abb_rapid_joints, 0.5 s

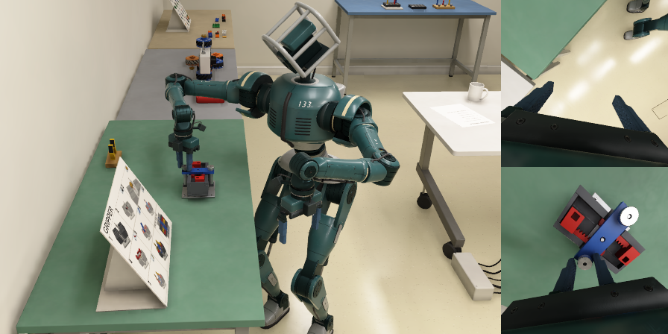R joints 89 72 -90 124 -90 90 -131, 367 -293 106, 0 0 -100, -5 100 0, 33. L joints 84 45 -67 73 -100 106 -80, 550 325 173, 0 0 -100, -96 28 0, 110. Torso joints 360. Base. Camera 1655 977 1046, -71 -53 -46, -60 80 1
T_ROB_R: MoveAbsJ [89.5,71.8,-89.6,123.8,-90.2,89.9,-131.0], vmax, fine, tool0;
T_ROB_R: g_MoveTo 33.0;
T_ROB_L: MoveAbsJ [84.2,44.8,-67.2,73.0,-99.5,106.4,-80.1], vmax, fine, tool0;
T_ROB_L: g_MoveTo 110.0;
Set_torso [359.6];
Set_base [0.0,0.0,0.0];

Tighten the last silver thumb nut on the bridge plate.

T_ROB_R: MoveAbsJ [88.0,71.8,-87.9,123.7,-90.4,90.3,-155.5], vmax, fine, tool0;
T_ROB_R: g_MoveTo 11.9;
T_ROB_L: MoveAbsJ [84.2,44.7,-67.2,73.0,-99.5,106.5,-80.1], vmax, fine, tool0;
Set_base [0.1,-0.1,0.0];
